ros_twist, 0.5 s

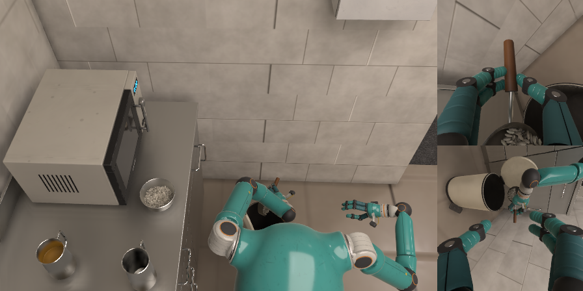R 419 -313 625, 19 88 -43, 8 42 90, 59, tips 0 -39 146, 12 38 147, -12 38 147. L 612 7 489, 86 22 -45, -28 -53 -80, 11, tips 0 17 146, 12 -13 146, -12 -11 145. Camera -552 185 2309, 62 5 -78, 5 -100 -3

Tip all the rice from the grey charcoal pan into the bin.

right_twist: {linear: {x: 0.000, y: 0.000, z: 0.000}, angular: {x: 0.00, y: 0.00, z: 0.00}}
right_gripper: {position: 0.060}
right_thumb: {thumb_x: 0.000, thumb_y: 0.000, thumb_z: 0.000}
right_index: {index_x: 0.000, index_y: 0.000, index_z: 0.000}
right_middle: {middle_x: 0.000, middle_y: 0.000, middle_z: 0.000}
left_twist: {linear: {x: -0.003, y: -0.007, z: 0.000}, angular: {x: 0.14, y: -0.06, z: 0.00}}
left_gripper: {position: 0.000}
left_thumb: {thumb_x: 0.000, thumb_y: 0.000, thumb_z: 0.000}
left_index: {index_x: 0.000, index_y: 0.000, index_z: 0.000}
left_middle: {middle_x: 0.000, middle_y: -0.001, middle_z: 0.002}
